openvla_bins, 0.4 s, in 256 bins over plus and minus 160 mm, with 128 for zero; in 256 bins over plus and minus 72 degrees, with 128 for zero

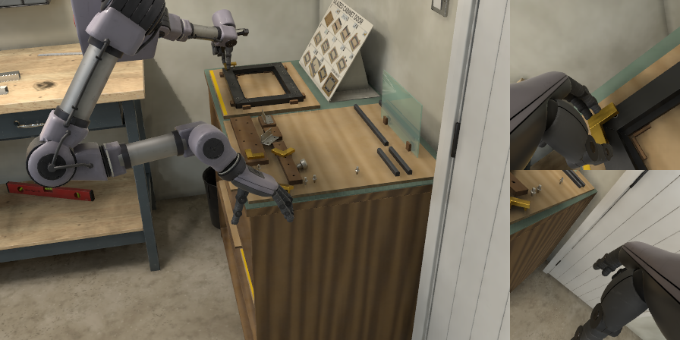R 13 103 1305, 5 91 42, 97 -14 19, 96, tips 15 -12 123, 26 105 124, 5 106 125, -16 106 122, -40 102 103. L -108 -417 2262, 4 86 51, 16 50 -85, 44, tips 15 -15 124, 23 -74 125, 5 -75 125, -12 -43 55, -28 -40 51. Base. Camera 843, -4 -86 -51

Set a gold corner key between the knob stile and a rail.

128 128 128 128 128 128 255 128 128 128 128 128 128 128 128 128 128 128 128 128 128 128 128 132 131 128 128 128 78 128 128 128 128 128 128 128 128 128 128 128 128 128 128 128 128 128 128
